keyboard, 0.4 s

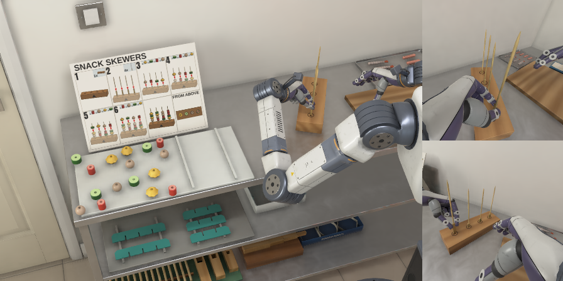R 496 1108 1365, -48 88 -3, -30 -14 94, 96, tips 15 -12 123, 21 106 124, 4 106 125, -13 107 122, -28 104 102. L 327 1164 1383, 70 71 -10, -15 2 -99, 0, tips 15 -37 124, 16 -58 126, 7 -45 62, -10 -42 56, -22 -42 51. Base. Camera 1261, -1 69 72, 100 1 0

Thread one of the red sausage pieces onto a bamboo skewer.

L> a1 f5 s1
